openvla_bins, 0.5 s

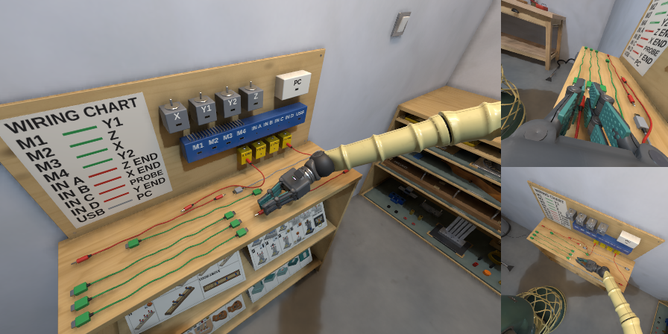R 48 118 696, -81 55 -20, -54 -55 64, 11. Camera 1387, 1 -77 -64

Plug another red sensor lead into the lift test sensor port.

113 76 106 129 169 161 1
